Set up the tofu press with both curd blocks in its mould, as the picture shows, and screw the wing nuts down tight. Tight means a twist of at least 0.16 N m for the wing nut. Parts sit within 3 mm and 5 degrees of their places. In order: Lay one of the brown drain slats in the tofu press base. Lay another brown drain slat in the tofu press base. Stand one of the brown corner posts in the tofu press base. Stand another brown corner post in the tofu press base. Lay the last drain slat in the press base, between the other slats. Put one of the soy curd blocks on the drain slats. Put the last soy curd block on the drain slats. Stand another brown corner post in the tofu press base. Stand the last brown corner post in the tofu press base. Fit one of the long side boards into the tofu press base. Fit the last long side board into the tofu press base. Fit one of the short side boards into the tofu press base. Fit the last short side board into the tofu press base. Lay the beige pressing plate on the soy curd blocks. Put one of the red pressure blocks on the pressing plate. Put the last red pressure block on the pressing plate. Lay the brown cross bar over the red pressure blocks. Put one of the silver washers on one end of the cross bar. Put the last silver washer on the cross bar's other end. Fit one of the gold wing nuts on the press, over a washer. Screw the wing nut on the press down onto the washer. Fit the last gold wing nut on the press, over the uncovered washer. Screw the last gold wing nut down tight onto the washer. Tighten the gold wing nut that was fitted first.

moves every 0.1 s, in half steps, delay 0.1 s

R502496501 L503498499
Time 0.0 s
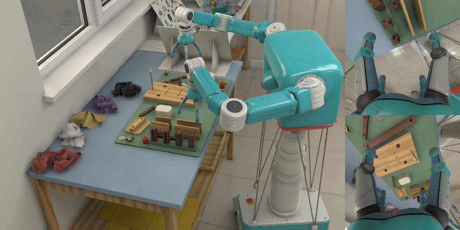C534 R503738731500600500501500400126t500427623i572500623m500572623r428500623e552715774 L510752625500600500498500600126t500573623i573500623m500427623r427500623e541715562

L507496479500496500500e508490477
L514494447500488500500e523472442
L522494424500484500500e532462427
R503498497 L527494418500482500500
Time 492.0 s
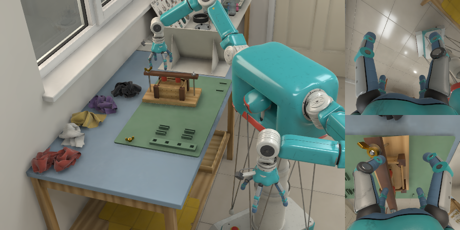C534 R468757749500600501589500545098t500448624i560500623m500560623r440500623e533672743 L558750495500600500416500555126t500573623i573500623m500427623r427500623e629701482

Rt500493500
Rt500492499
R502500486t500490499
R501500487t500489498
R500500491t500488498
R499500493t500487498
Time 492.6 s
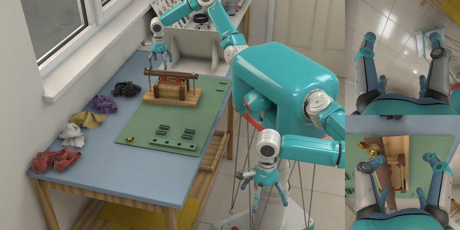C534 R468757750500600501589500545101t500446624i560500623m500560623r440500623e533672743 L558750495500600500416500555126t500573623i573500623m500427623r427500623e629701482

R496498494t500487498
R496498494
Rt500490498
hold
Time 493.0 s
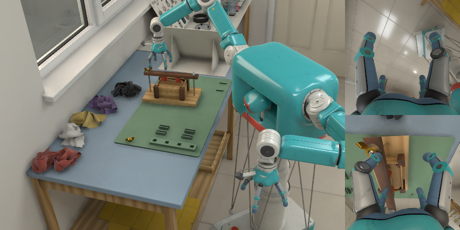C534 R468758750501600500588499547108t500439623i560500623m500560623r440500623e533673743 L558750495500600500416500555126t500573623i573500623m500427623r427500623e629701482

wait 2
R497498497t500493498
R497498501
R498496504
R499494506t500494498
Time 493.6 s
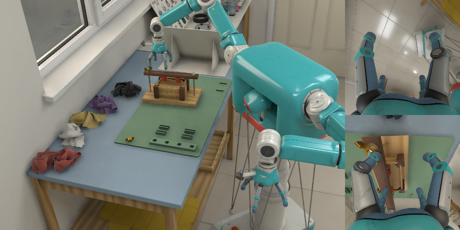C534 R468758751501600500588499547109t500437623i560500623m500560623r440500623e533673743 L558750495500600500416500555126t500573623i573500623m500427623r427500623e629701482

R498488506t500496499
R497480501t500498499
R500470500t500504501
R501462503t500506502
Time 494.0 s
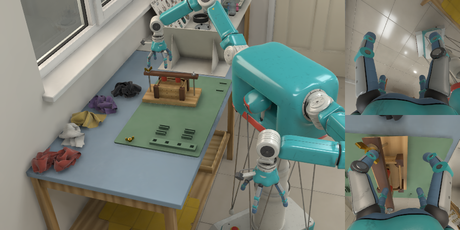C534 R468755751501600500588500548113t500433621i560500623m500560623r440500623e534672743 L558750495500600500416500555126t500573623i573500623m500427623r427500623e629701482

R501460503
R500464500t500503501e505484489
R500478500
R502490501
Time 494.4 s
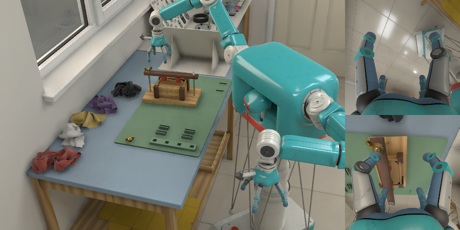C534 R468748752500600500588500548108t500439623i560500623m500560623r440500623e535669741 L558750495500600500416500555126t500573623i573500623m500427623r427500623e629701482

hold
hold
R500498491t500504500i496500500m500497500r504500500
R496498479t500512500i488500500m500489500r512500500
